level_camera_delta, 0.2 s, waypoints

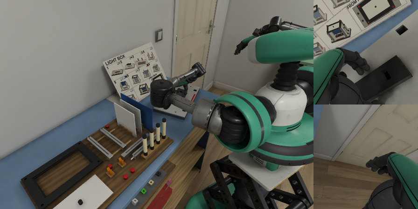R 516 422 1027, 0 100 0, -48 0 88, 96, tips 15 -12 123, 21 106 124, 4 106 125, -13 107 122, -28 104 102. L 133 629 934, 0 100 0, 90 0 -43, 57, tips 15 -11 124, 24 -83 125, 7 -82 125, -10 -40 66, -21 -39 59. Base. Camera 1554, 0 60 80, 100 1 0

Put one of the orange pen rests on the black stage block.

L500497500500500500499t500501500i500500500m500500500r500500500l500500500 B500500500
